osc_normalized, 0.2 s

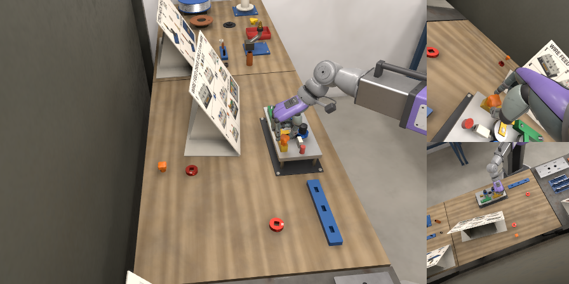R 469 -492 120, 0 1 -100, 99 -12 0, 11, tips 9 24 122, 17 65 123, 7 35 80, -8 31 74, -18 32 64. Base. Camera 815 267 834, -12 -74 -67, -98 21 -5

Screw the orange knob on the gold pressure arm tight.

[0.000, 0.000, 0.000, 0.000, 0.000, 0.000, 0.64, -0.002, -0.048, 0.009, -0.004, 0.049, 0.003, 0.000, 0.000, 0.000, 0.000, 0.000, 0.000, 0.000, 0.000, 0.000, 0.000, 0.000, 0.000]
